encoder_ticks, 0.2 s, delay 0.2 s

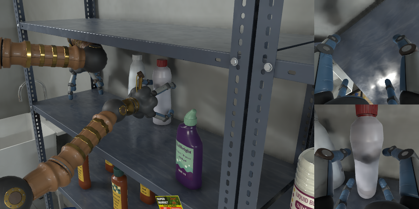R joints -17 45 -46 76 18 -24 149, 735 488 115, 52 85 -11, 56 -43 -70, 129, tips 0 -75 179, 75 0 179, 0 74 179, -75 0 179. L joints 24 80 85 99 -74 -98 25, 323 844 35, 12 2 -99, 83 -55 9, 195, tips 0 110 179, 110 0 179, 0 -110 179, -110 0 179. Torso joints 658. Camera 776 -664 498, -4 94 -34, 100 5 0
1851,2555,1522,2918,2249,1771,3742,129,0,-75,179,75,0,179,0,74,179,-75,0,179,2325,2961,3018,3171,1206,928,2335,195,0,110,179,110,0,179,0,-110,179,-110,0,179,658

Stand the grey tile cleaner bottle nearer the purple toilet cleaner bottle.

1844,2562,1528,2904,2248,1775,3743,116,0,-68,179,67,0,179,0,66,179,-67,0,179,2325,2961,3018,3170,1205,928,2335,195,0,110,179,110,0,179,0,-110,179,-110,0,179,658
